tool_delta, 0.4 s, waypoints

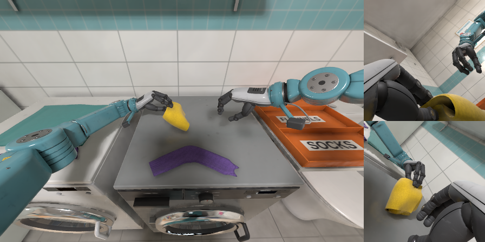R 156 255 337, -27 92 28, -78 -37 51, 26, tips 15 26 124, 21 67 125, 4 68 125. L -56 290 443, 91 41 5, -41 91 -2, 5, tips 15 -34 125, 22 -54 127, 8 -54 127. Base. Head 0 40. Camera 393, 0 65 76, 100 0 0

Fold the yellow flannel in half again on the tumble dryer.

R500500500500500500501t500500500i500501500m501500500 L519520477498501500495t504464483i496527487m497516491 B500500500 E501500
